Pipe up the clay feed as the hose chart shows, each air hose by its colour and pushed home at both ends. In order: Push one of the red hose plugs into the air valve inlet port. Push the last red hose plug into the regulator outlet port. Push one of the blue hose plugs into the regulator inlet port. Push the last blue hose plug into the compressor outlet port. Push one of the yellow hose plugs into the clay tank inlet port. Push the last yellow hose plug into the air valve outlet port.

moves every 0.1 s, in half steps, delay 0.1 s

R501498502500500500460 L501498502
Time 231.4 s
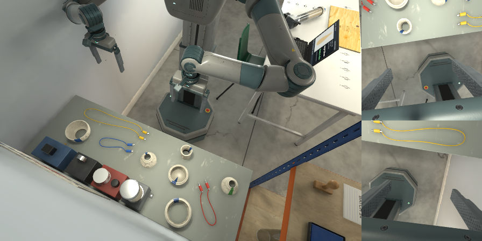C561 R417679427500600500409500541128e372644491 L514677368500600500409500542128e598614355

R490508491500498500460e494488500
R474524473498494501460e482470506
R454544453498492501460e474452504
R438560437496488501460e476450498
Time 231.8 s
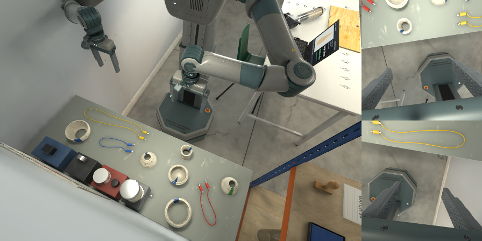C561 R414682424500600500408500540074e371642491 L514677368500600500409500542128e598614355

R427566428495488503462e485468492
R502502500500500500500
hold
hold
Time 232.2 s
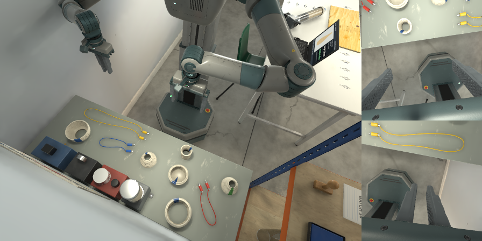C561 R413684422500600500408500539020e369639492 L514677368500600500409500542128e598614355

hold
hold
B502501502
B510504510
B522509523
